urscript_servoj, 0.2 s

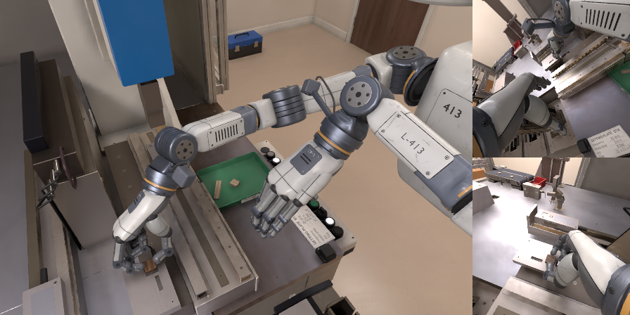R joints 77 17 -53 37 71 -54 18, 684 -101 101, 3 47 -88, 100 -1 3, 8, tips 18 30 107, 18 62 108, 6 44 66, -10 42 59, -21 41 53. L joints 102 12 -83 102 66 -96 87, 440 -49 186, 0 0 -100, -100 0 0, 96, tips 15 12 123, 21 -106 124, 4 -106 125, -13 -107 122, -28 -104 102. Torso joints 637. Camera 671 225 632, -32 -65 -68, -89 45 -1
servoj([1.3360, 0.2911, -0.9205, 0.6378, 1.2435, -0.9431, 0.3229]) # right
rq_move(235) # right
set_thumb([0.018, 0.030, 0.107]) # right
set_index([0.018, 0.062, 0.108]) # right
set_middle([0.006, 0.044, 0.066]) # right
set_ring([-0.010, 0.042, 0.059]) # right
set_little([-0.021, 0.041, 0.053]) # right
servoj([1.7730, 0.2173, -1.4408, 1.7820, 1.1519, -1.6834, 1.5130]) # left
rq_move(0) # left
set_thumb([0.015, 0.012, 0.123]) # left
set_index([0.021, -0.106, 0.124]) # left
set_middle([0.004, -0.106, 0.125]) # left
set_ring([-0.013, -0.107, 0.122]) # left
set_little([-0.028, -0.104, 0.102]) # left
set_torso([0.637])

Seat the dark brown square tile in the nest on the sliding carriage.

servoj([1.3418, 0.3181, -0.9197, 0.6899, 1.2357, -0.9703, 0.3546]) # right
rq_move(255) # right
set_thumb([0.017, 0.033, 0.105]) # right
set_index([0.019, 0.058, 0.107]) # right
set_ring([-0.010, 0.041, 0.059]) # right
